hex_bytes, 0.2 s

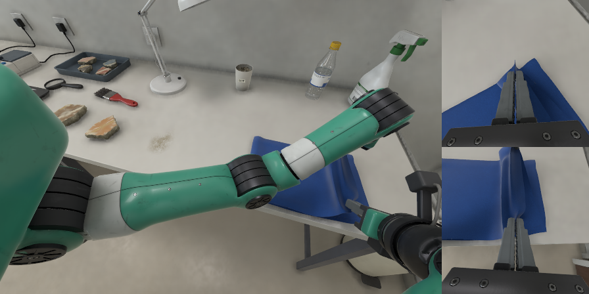R 292 375 146, 24 76 61, 93 0 -37, 2. L 346 376 328, 39 81 44, 75 0 -66, 2. Base. Head 80 50. Camera 559, 0 77 64, 100 0 0

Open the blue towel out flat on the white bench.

800800800800800800FFF800800800800800800FE2800800800800800
